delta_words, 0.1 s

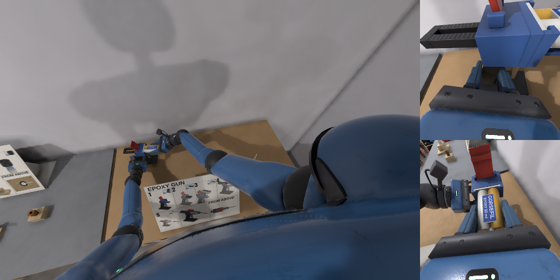R -340 769 465, -87 49 -7, -8 0 100, 51. L -436 844 454, -20 41 89, 96 27 9, 34. Base. Camera 903, 0 82 57, 100 0 0

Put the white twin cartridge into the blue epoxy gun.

R down 1 near 1 tipaway 0 close 6 L up 1 tipaway 0 close 33 B500500500
